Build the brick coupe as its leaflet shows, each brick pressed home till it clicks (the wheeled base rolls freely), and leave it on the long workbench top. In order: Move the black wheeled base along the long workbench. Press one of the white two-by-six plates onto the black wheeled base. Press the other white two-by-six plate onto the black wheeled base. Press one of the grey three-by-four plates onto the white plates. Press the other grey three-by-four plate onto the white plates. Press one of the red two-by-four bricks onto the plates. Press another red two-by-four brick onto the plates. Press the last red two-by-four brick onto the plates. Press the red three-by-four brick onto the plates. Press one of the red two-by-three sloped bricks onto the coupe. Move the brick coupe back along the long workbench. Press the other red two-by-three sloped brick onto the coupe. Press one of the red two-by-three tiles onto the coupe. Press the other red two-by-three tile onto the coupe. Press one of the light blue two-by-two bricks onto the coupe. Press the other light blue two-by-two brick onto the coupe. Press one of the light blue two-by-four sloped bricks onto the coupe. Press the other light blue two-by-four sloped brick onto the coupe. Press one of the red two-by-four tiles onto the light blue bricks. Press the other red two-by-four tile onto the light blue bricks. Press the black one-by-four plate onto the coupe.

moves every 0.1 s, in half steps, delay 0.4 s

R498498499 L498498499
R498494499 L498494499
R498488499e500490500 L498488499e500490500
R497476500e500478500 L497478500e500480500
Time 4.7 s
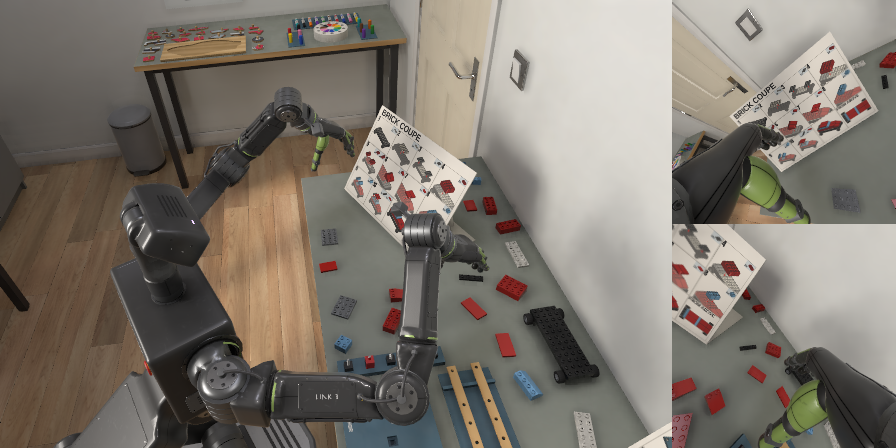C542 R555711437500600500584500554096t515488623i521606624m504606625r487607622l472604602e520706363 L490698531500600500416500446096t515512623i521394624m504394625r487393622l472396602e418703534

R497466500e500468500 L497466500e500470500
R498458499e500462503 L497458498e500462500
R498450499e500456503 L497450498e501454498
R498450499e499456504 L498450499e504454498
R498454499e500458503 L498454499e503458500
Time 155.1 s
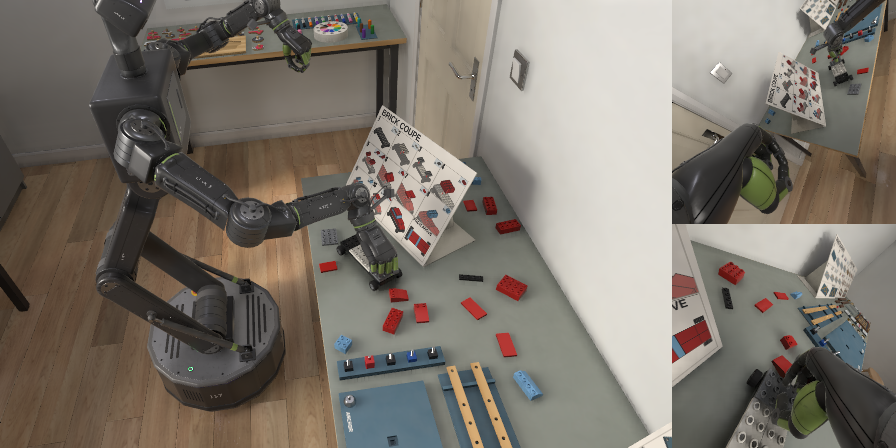C542 R521753479500600499557499418002t517534607i518559608m507543574r490540566l478539559e443687459 L463683632500600500415500553000t517458606i520449608m507455564r490458557l479458552e386670681

Ri499504502r500500501
Rt500497503l500500501
R486496495498500499500t500499501m500500501
R474496485495500496500
R478498486
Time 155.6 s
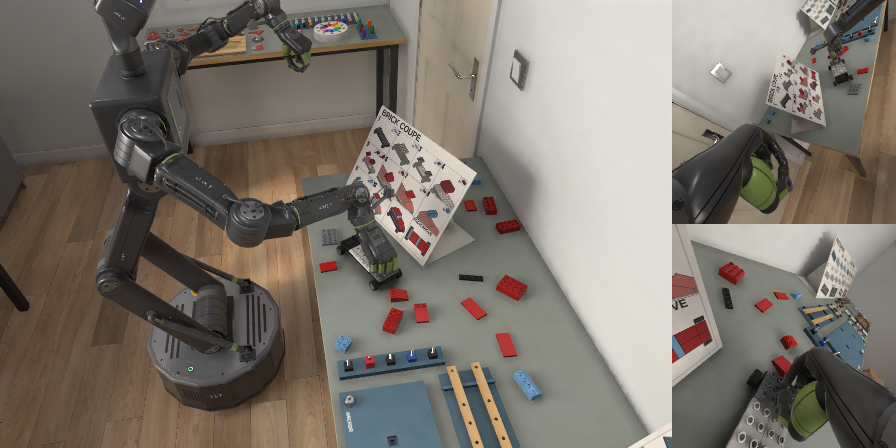C542 R521753479500600499557499418000t518538604i520553605m506543573r490540565l479539558e443687459 L463683632500600500415500553000t517458606i520449608m507455564r490458557l479458552e386670681

R489500494
hold
hold
hold
R498500499
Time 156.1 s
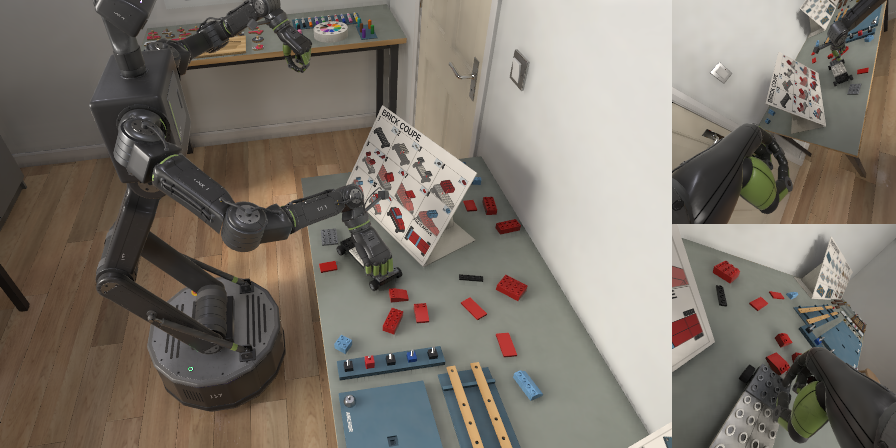C542 R518753477502600497557497418001t518535606i518558608m506544574r490540566l479539559e441688456 L463683632500600500415500553000t517458606i520449608m507455564r490458557l479458552e386670681

R498506499
R498510499
R497510500
R497514500
R500516500
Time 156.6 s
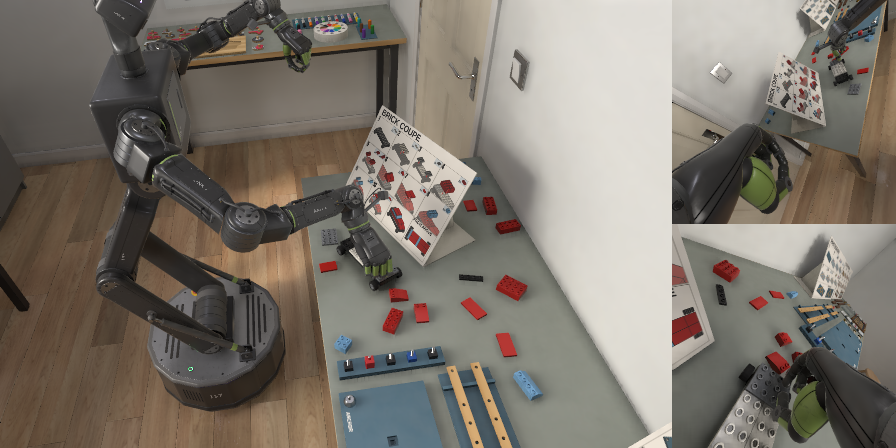C542 R518753477501600497557497418001t518535606i518558608m506544575r490540566l479539559e441688456 L463683632500600500415500553000t517458606i520449608m507455564r490458557l479458552e386671680

R500520500t500498503
R497524500t501497504i500501501
R496530502t501496504
R498532503t501495505
R498536503t501494506
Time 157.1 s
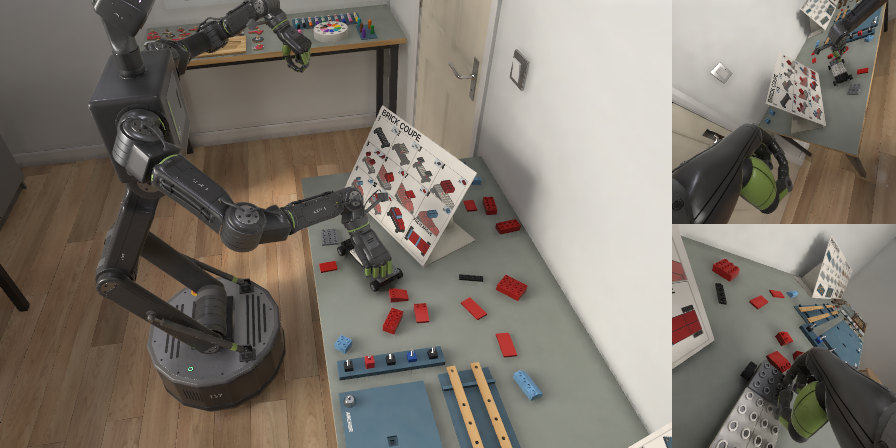C542 R518755477502600497556496418000t517538604i518558607m506544575r490540566l479539559e441688456 L462683632500600500415500553000t517458606i520449608m507455564r490458557l479458552e387671680

R498540503t501493507
R498544503i499502502
R498548503t501497504i500499500m500500499r500500499
R496554505t501500502i501496499m500500497r500500497l500500498
R507504498500500500500t501502501i501493497
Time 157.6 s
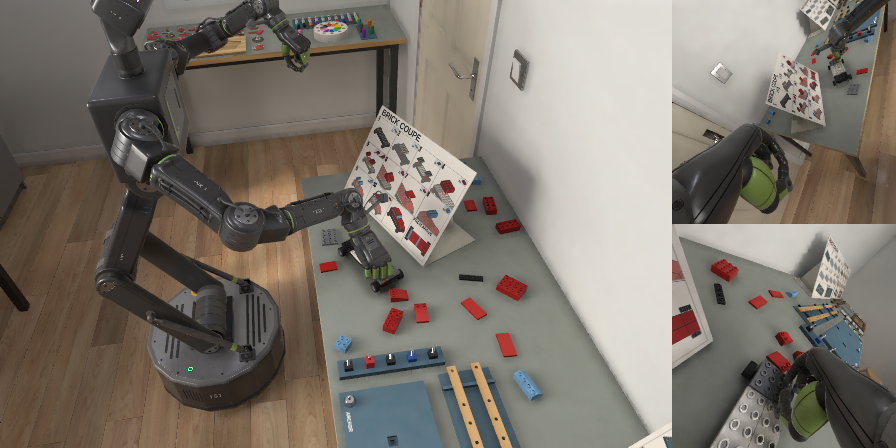C542 R518755477503600497556495417000t517539603i518559607m506544575r490540566l479539559e441689457 L462683632501600499415501553000t517458606i520449608m507455564r490458557l479458552e387671680

R506502499t502504501i502490497m500500497r500500497l501500497
Rt501504499m500500497r500500497
Ri501495500m500500497l501501498
Rt500500501i500498501m500500497r500500497l500500498
Rt500499502i499500502m500500497r499501498l500501498
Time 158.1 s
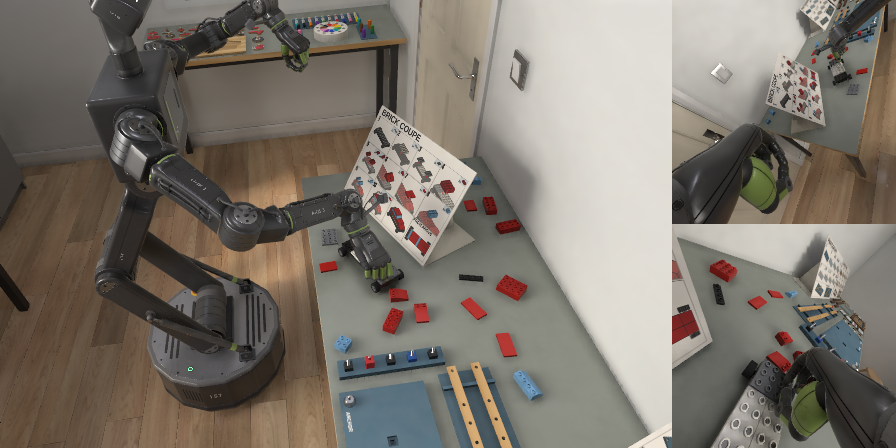C542 R518756477504600497556495417000t517541603i519557606m506544572r490540564l479539558e441690457 L462683632501600500415501553000t517458606i520449608m507455564r490458557l479458552e387671680

Rm500500499
R498498499t500498502i499502502m500500501r500501501l500500501
R498490499t500495502i499505502m500500502r500499503
R498484499t500493502i499506502m500500502r500498504
R496482499i499505501m500500502l500500502
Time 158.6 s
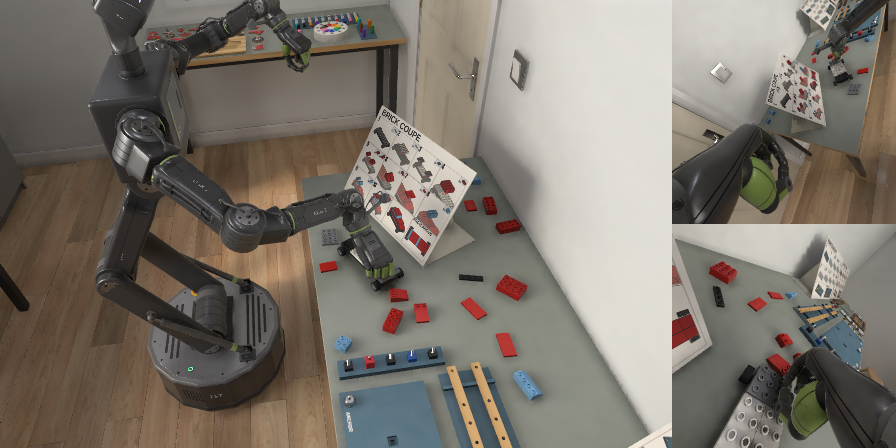C542 R519755476505600497555495417000t518541603i520553605m506544567r490540560l479540554e441689457 L463683632500600500415500553000t517458606i520449608m507455564r490458557l479458552e387671680

R496486499m500500502r500500502
Rm500500502r500500502l500500502
Rm500500502r500501502l500500502
Rm500500502
Rm500500502
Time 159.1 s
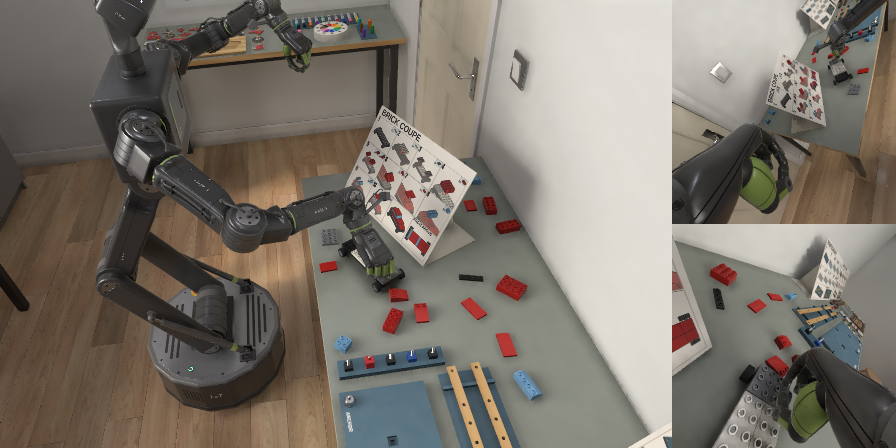C542 R519753476504600497556495417002t518535606i518559608m506544569r490539563l478540556e441688456 L463683632500600500415500553000t517458606i520449608m507455564r490458557l479458552e386671681

Rm500500502l501500501
hold
Rm500500501
Rl500499501
hold
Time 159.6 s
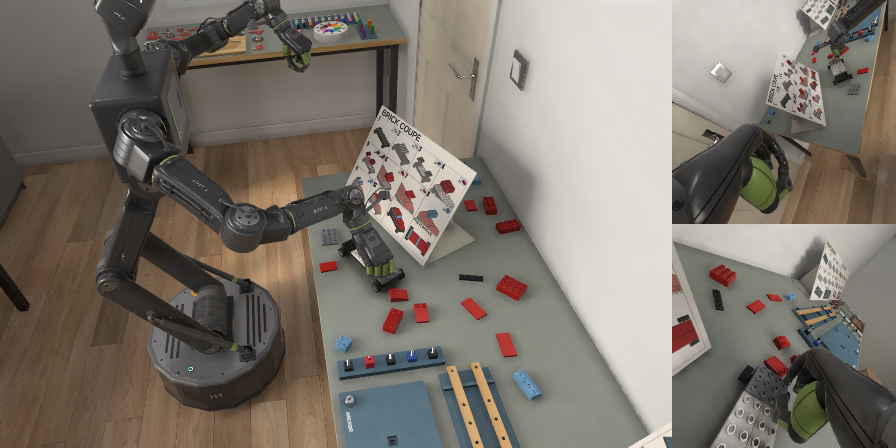C542 R519752476504600497556495417003t518534606i518561608m506544573r490540566l478540559e441688456 L463683632500600500415500553000t517458606i520449608m507455564r490458557l479458552e386671681

hold
R497500498
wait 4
Rt500504498i501496498r500500499l500500499
Rt500501500i500499500r500501500
Rt500505498i501495498m500500499r500500499
R500498500t501509496i502492496m500500497r500500497l501500497
R503498502t500501500i500499500m500500501r500500501l501500500
R506498505502500501500t499496503i499504503l500500501
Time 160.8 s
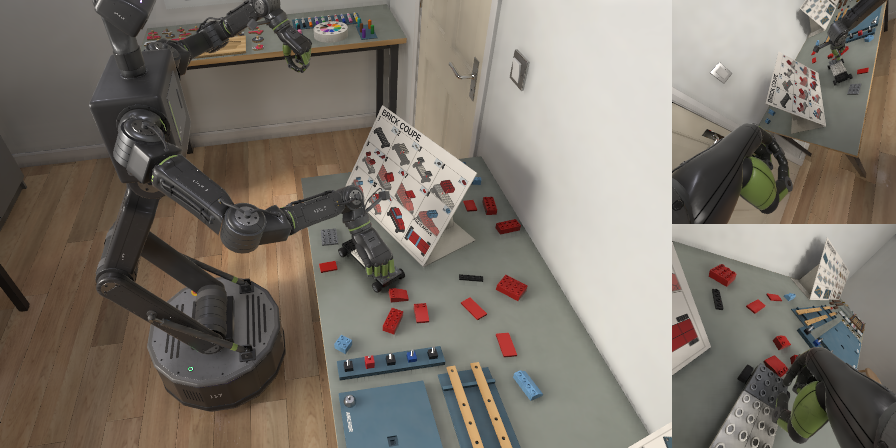C542 R519753476504600497556495417002t518534606i518560607m507544574r490540566l479539560e441688456 L463683632500600500415500553000t517458606i520449608m507455564r490458557l479458552e386670680

R508500506t499495503r500500502
R508500506
R508498506
R508498506
R508500506
